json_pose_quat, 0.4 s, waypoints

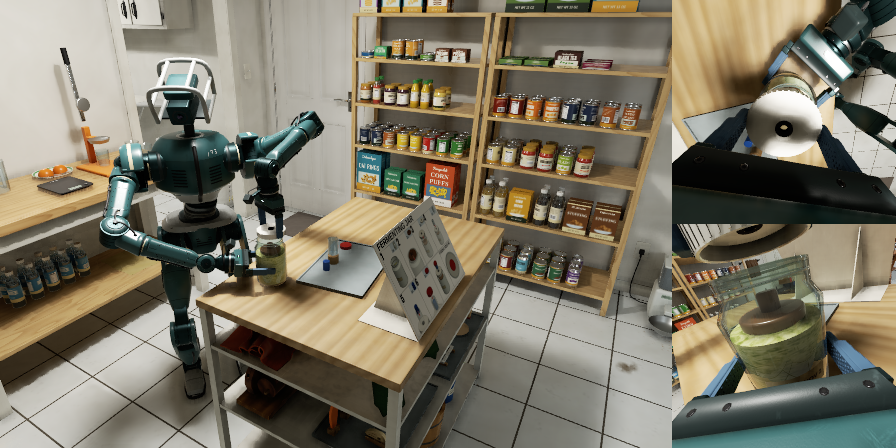R 469 168 65, 17 98 -11, 98 -17 -2, 104. L 472 178 189, 1 0 -100, -96 -29 -1, 92. Base. Camera 1824 -136 840, -84 34 -42, 38 93 -1
{"right": {"position": [0.469, 0.168, 0.065], "rotation": [0.433, -0.574, -0.475, -0.507], "gripper": 0.104}, "left": {"position": [0.472, 0.178, 0.189], "rotation": [0.003, -0.802, 0.597, -0.003], "gripper": 0.092}, "base": [0.000, 0.000, 0.000]}

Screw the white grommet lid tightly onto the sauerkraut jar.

{"right": {"position": [0.469, 0.167, 0.059], "rotation": [0.429, -0.579, -0.477, -0.503], "gripper": 0.094}, "left": {"position": [0.469, 0.171, 0.185], "rotation": [0.002, -0.807, 0.590, -0.003], "gripper": 0.082}}
